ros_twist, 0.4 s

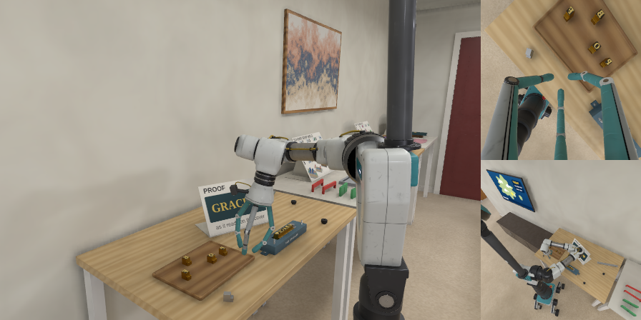R 365 -56 97, 21 9 -97, -1 -100 -9, 35, tips 0 -24 199, 21 12 199, -20 12 200. Base. Camera 160 769 544, 26 -94 -21, -96 -26 0

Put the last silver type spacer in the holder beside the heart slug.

twist: {linear: {x: 0.047, y: 0.207, z: -0.060}, angular: {x: -0.24, y: 0.42, z: 0.28}}
gripper: {position: 0.034}
thumb: {thumb_x: 0.000, thumb_y: 0.000, thumb_z: 0.000}
index: {index_x: 0.000, index_y: 0.000, index_z: 0.000}
middle: {middle_x: 0.000, middle_y: 0.000, middle_z: 0.000}
cmd_vel: {linear: {x: 0.000, y: 0.000}, angular: {z: 0.000}}
